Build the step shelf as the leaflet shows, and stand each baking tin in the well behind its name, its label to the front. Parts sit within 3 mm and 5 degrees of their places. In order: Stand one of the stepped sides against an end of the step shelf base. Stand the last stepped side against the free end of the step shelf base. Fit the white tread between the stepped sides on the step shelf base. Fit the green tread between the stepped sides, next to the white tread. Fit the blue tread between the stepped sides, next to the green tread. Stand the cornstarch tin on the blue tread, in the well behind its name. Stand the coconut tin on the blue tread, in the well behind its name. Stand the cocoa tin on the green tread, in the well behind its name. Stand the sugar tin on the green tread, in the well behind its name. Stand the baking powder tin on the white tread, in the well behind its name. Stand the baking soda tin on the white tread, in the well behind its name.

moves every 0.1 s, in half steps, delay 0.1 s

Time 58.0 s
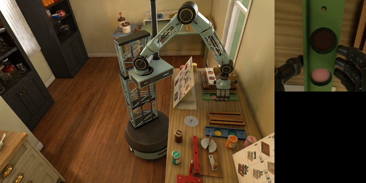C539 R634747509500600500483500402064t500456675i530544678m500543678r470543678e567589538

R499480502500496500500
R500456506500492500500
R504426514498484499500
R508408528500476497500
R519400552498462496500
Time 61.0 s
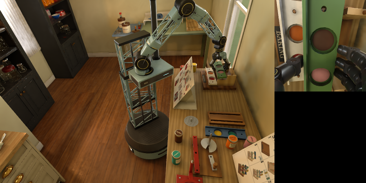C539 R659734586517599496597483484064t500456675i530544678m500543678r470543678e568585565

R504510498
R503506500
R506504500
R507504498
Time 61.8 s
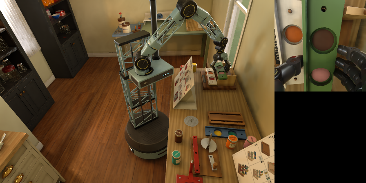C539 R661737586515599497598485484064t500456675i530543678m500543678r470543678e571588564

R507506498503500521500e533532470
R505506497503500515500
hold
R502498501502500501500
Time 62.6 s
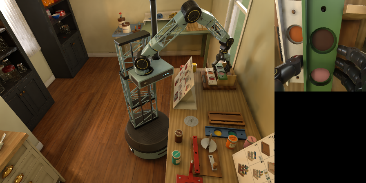C539 R662738586501600499599499484064t500456675i530543678m500543678r470543678e577594559

R496516499
R497514500
R497510500
R499508502
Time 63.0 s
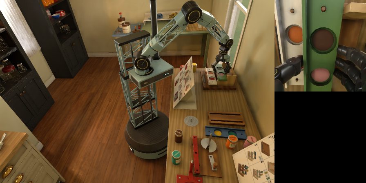C539 R662741586501600499599498484064t500456675i530543678m500543678r470543678e578595559

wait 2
Rt500513498i500494500m500493499r500493499
Rt500500501i500499500m500499500r500499500
R499502502t500499500i500501500m500501500r500501500
hold
Rt500500499i500501500m500501500r500501500
R498500499t500499500i500501500m500501500r500501500
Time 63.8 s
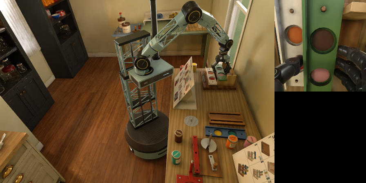C539 R662741586502600499599498484068t500453676i530545678m500545678r470544678e579595559

R498498499t500495500i500505500m500505500r500505500
Rt500491500i500509500m500509500r500510500
Rt500490500i500509500m500509500
R500496500t500493500i500506500
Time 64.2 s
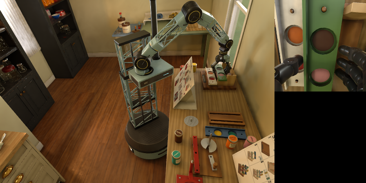C539 R662741586501600499599498484082t500447676i530552678m500552678r470552678e578595559

R498486499
R498472499
R497444495500498500500
R496418483499494502500
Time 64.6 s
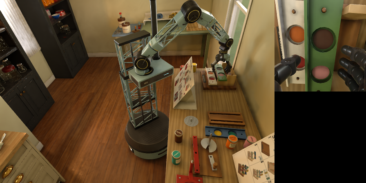C539 R661736586501600499599498484088t500444676i530554678m500554678r470554678e576592559

R486402454499486502500
R475402421500478500500
R463430391502470501500
R458462376502466501500
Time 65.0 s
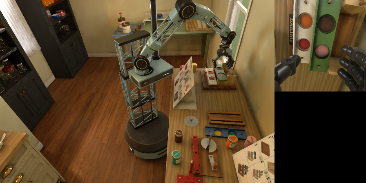C539 R657717572502600499600498499088t500443676i530554678m500554678r470555678e563582551

R459498369500464503500
R463516367499462502500
R463526367499462502500
R461530366499462502500
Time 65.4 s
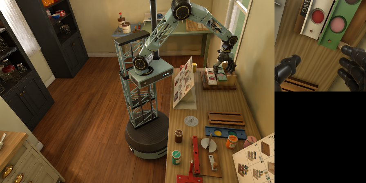C539 R650718549502600499598499522088t500443676i530554678m500554678r470555678e557580540

R461532366499462502500
R460534367499460502500
R461530369500460500500
R460528367500460500500
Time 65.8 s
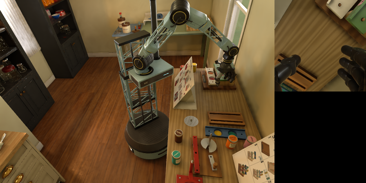C539 R642725522501600499588499548088t500443676i530554678m500554678r470555678e552582525

R459526362500460500500
R459530359499460502500
R458528363499462502500
R457526370499462502500
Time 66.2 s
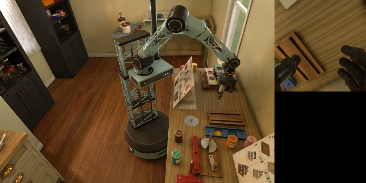C539 R633731491500600500568500573088t500443676i530554678m500554678r470555678e544588505

R459522372500462500500
R463522370500462500500
R463526367498464499500e458544423
R458530366498464499500
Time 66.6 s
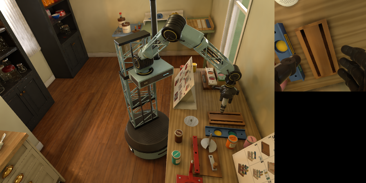C539 R626735468500600501549499587088t500443676i530554678m500554678r470555678e538594493

R457534368498466499500
R458536376500468500500
R471546407500476500500
R482552438497484500500
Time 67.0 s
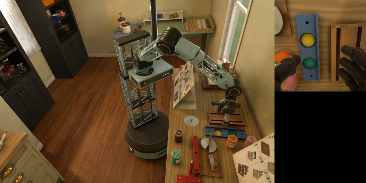C539 R616744441500600501526499597088t500443676i530554678m500554678r470555678e529607475

R493548471497492500500
R499532489
R501514498
R500504500
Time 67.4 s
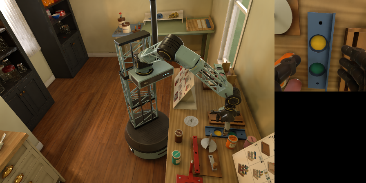C539 R616751437500600501522499598088t500443676i530554678m500554678r470555678e530612472

R500500503
hold
hold
hold
R500510497
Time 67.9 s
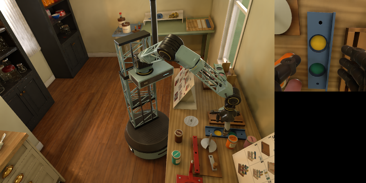C539 R616751437500600500522500597088t500443676i530554678m500554678r470555678e530612472

R501524496
R501540496
R501548498
R500546500
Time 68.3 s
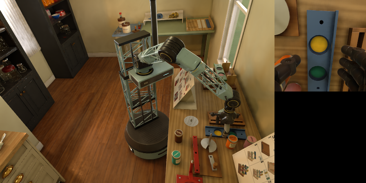C539 R616758436500600500522500597088t500443676i530554678m500554678r470555678e532616470

R500540500
R498530499
R500520500
R502510501
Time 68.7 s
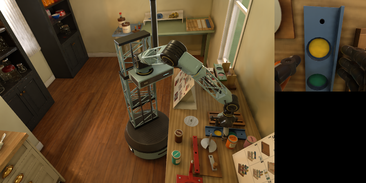C539 R616765436500600500522500597088t500443676i530554678m500554678r470555678e534620469

hold
R500502500
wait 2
R500504500t500504500i500496500m500496500r500496500
R500506500t500508500i500493500m500493500r500493500
Rt500511500i500490500m500490500r500490500
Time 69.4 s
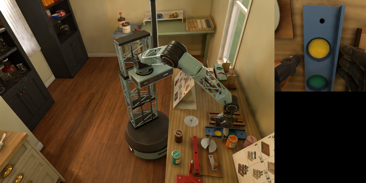C539 R616765436500600501522499598086t500445676i530554678m500554678r470554678e534621468

Rt500512500i500488500m500488500r500488500
Rt500512500i500488500m500488500r500488500
R498506499t500502500i500494500m500494500r500494500
Rt500507499i500498500m500498500r500498500
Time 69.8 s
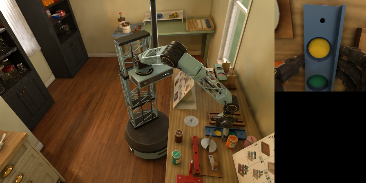C539 R616765436501600501522499597067t500454676i530544678m500544678r470544678e534621468

Rt500517497i500494499m500494499r500494499
Rt500525494i500490498m500490498r500490498
Rt500523495
Rt500525494i500485498m500485498r500485498
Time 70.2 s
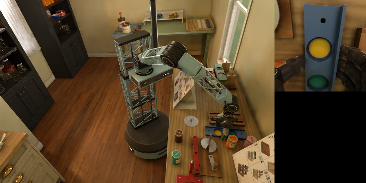C539 R616765436501600501522499597065t500456675i530544678m500544678r470544678e534621468

hold
R497500500
R497492500
R498476499
R500460500
R502442501
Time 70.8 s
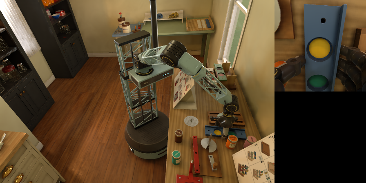C539 R616762436500600500522500597064t500456675i530544678m500544678r470544678e533618470

R500430503
R500434500
R500448500
R500474500
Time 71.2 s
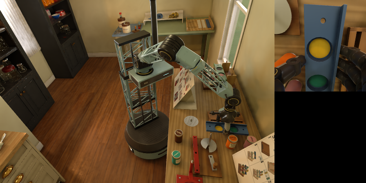C539 R616751436500600500522500598064t500456675i530544678m500544678r470544678e530612472

hold
R500498500
hold
hold
R502480504500498500500
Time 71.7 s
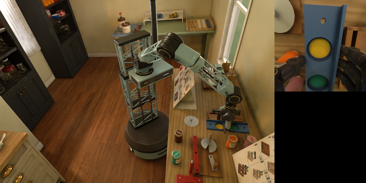C539 R616747436500600500522500597064t500456675i530544678m500544678r470544678e530610473

R507460511500494500500
R517440535500488497500
R528436563500480497500
R539444593500472497500
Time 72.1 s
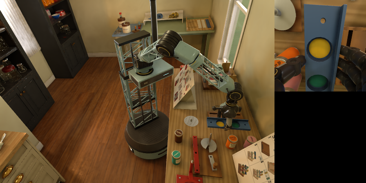C539 R618739441501600500517500599064t500456675i530544678m500544678r470544678e528604478

R547458615500466497500e511468533
R550470628500464497500e517474533
R550470628500462497500
R551472623500462497500
